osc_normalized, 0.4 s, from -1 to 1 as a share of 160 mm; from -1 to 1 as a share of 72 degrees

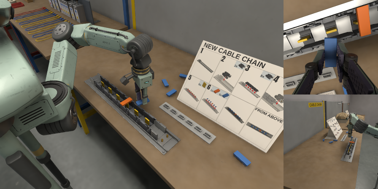R 549 -72 102, 2 0 -100, 29 96 1, 21. Base. Camera 185 -506 643, 47 57 -67, 75 -66 -4

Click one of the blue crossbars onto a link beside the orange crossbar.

[-0.181, 0.059, -0.069, -0.002, 0.003, 0.204, 1.00, 0.000, 0.000, 0.000]
